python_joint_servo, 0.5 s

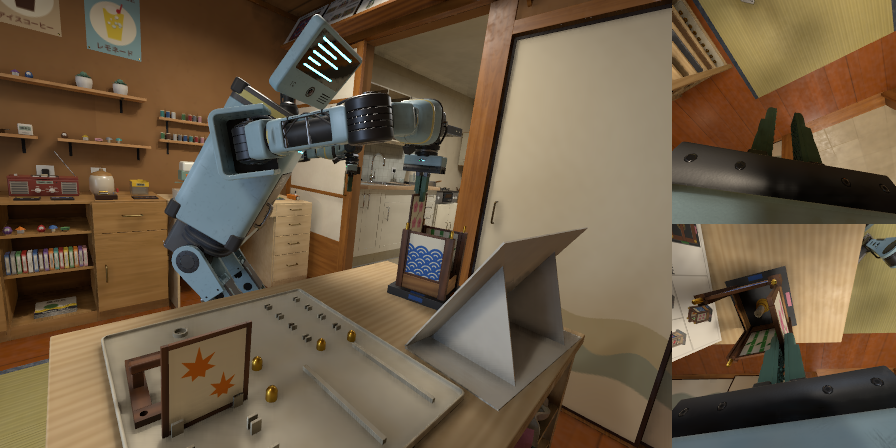R joints 129 37 -91 91 100 -97 3, 542 -198 283, -1 0 -100, -79 62 0, 4. L joints 109 86 -71 121 95 -99 35, 380 434 239, 0 0 -100, -1 100 0, 20. Torso joints 401. Base. Camera 265 -1092 360, 4 98 -19, 100 -2 9
right.servo_j([2.259, 0.644, -1.585, 1.587, 1.745, -1.688, 0.044])
right.gripper.move(0.004)
left.servo_j([1.909, 1.508, -1.248, 2.113, 1.658, -1.736, 0.619])
left.gripper.move(0.020)
torso.move(0.401)
base.move(0.000, 0.000, 0.000)

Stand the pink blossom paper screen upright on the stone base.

right.servo_j([2.141, 0.662, -1.652, 1.637, 1.647, -1.552, 0.072])
right.gripper.move(0.000)
left.servo_j([1.907, 1.508, -1.249, 2.113, 1.657, -1.734, 0.618])
